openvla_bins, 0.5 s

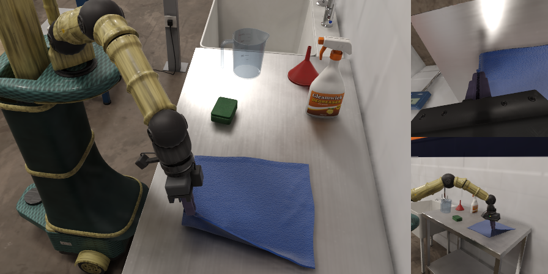R -35 163 911, 18 81 56, 8 -58 81, 3. Camera 823, 0 -73 -68

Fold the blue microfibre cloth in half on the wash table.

132 57 148 90 125 129 0
